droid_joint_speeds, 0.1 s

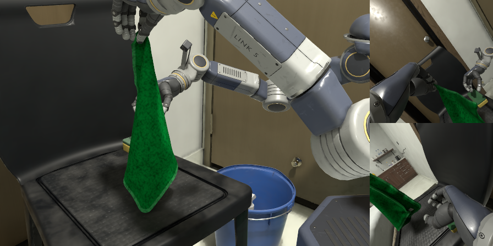R joints 47 61 -54 72 97 -53 28, 645 -170 575, 7 92 -38, 100 -7 0, 32, tips 15 23 124, 21 70 125, 4 71 125, -12 71 122, -27 72 110. L joints 14 96 -39 46 95 -68 -32, 660 0 796, 27 -51 -82, -39 72 -57, 0, tips 14 -41 126, 22 -53 127, 3 -49 127, -12 -47 121, -27 -49 109. Torso joints 67. Camera 626 703 904, -7 -92 -38, -100 7 0

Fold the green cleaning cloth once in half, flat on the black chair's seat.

[0.00, 0.00, 0.00, 0.00, 0.00, 0.00, 0.00, 0.67, 0.000, 0.000, 0.000, 0.000, 0.000, 0.000, 0.000, 0.000, 0.000, 0.000, 0.000, 0.000, 0.000, 0.000, 0.000, 0.00, 0.00, 0.00, 0.00, 0.00, 0.00, 0.00, 1.00, 0.000, 0.000, 0.000, 0.000, 0.000, 0.000, 0.000, 0.000, 0.000, 0.000, 0.000, 0.000, 0.000, 0.000, 0.000, 0.000]
